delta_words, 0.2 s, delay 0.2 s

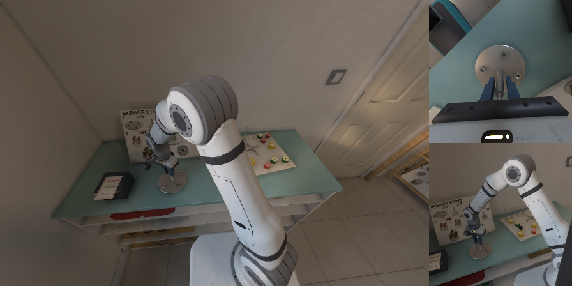R -222 595 414, 0 100 0, -89 0 45, 24. Base. Camera 671, 0 69 73, 100 0 0

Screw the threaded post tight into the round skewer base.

R right 0 ccw 50 close 14 B500500500
